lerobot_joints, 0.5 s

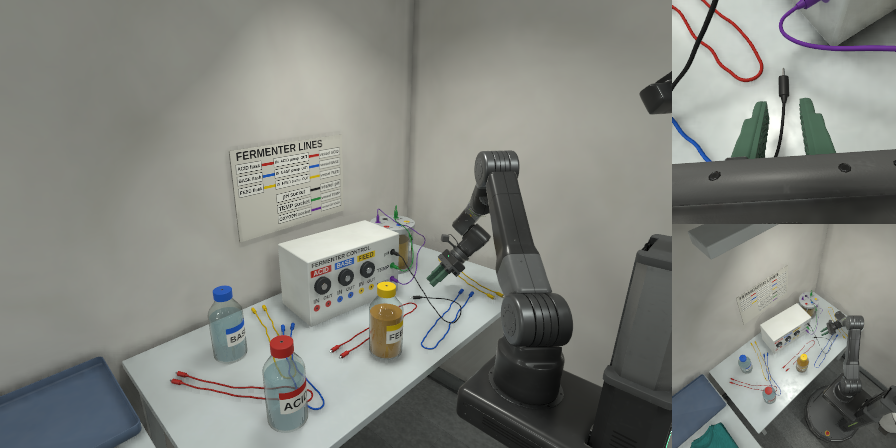R joints 44 56 71 49 69 -122, 525 -291 832, 42 57 -71, 80 -60 0, 27. Torso joints 430. Base. Camera -224 863 1537, 70 -64 -33, -68 -73 -3
{"j1.pos": 43.9, "j2.pos": 56.5, "j3.pos": 71.2, "j4.pos": 48.9, "j5.pos": 68.8, "j6.pos": -122.4, "grip.pos": 25, "t1.pos": 430.0, "forward.pos": 0.0, "left.pos": 0.0, "turn_left.pos": 0.0}

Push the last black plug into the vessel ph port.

{"j1.pos": 39.9, "j2.pos": 59.9, "j3.pos": 73.7, "j4.pos": 53.9, "j5.pos": 60.8, "j6.pos": -123.7, "grip.pos": 25, "t1.pos": 430.0, "forward.pos": -0.1, "left.pos": 0.0, "turn_left.pos": 0.0}
